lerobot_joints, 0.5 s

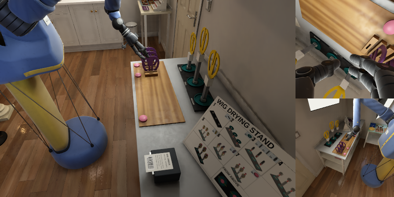R joints 121 12 -137 130 -76 -22 101, 686 -201 1008, 52 -40 -76, -4 87 -49, 20, tips 0 -22 176, 15 20 178, -15 20 178. Torso joints 740. Base. Camera 335 -1175 1556, 25 69 -68, 93 -37 -2
{"j1.pos": 120.6, "j2.pos": 12.3, "j3.pos": -137.0, "j4.pos": 130.2, "j5.pos": -76.3, "j6.pos": -22.4, "j7.pos": 101.4, "grip.pos": 13, "thumb_x.pos": 0.0, "thumb_y.pos": -22.0, "thumb_z.pos": 176.3, "index_x.pos": 15.2, "index_y.pos": 20.3, "index_z.pos": 178.1, "middle_x.pos": -15.2, "middle_y.pos": 20.2, "middle_z.pos": 178.2, "t1.pos": 739.7, "forward.pos": 0.0, "left.pos": 0.0, "turn_left.pos": 0.0}

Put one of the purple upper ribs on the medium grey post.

{"j1.pos": 117.2, "j2.pos": 6.6, "j3.pos": -140.4, "j4.pos": 136.5, "j5.pos": -75.8, "j6.pos": -43.4, "j7.pos": 139.5, "grip.pos": 13, "thumb_x.pos": 0.0, "thumb_y.pos": -21.3, "thumb_z.pos": 176.3, "index_x.pos": 15.2, "index_y.pos": 20.4, "index_z.pos": 178.0, "middle_x.pos": -15.2, "middle_y.pos": 20.2, "middle_z.pos": 178.2, "t1.pos": 739.9, "forward.pos": 0.0, "left.pos": 0.0, "turn_left.pos": 0.0}
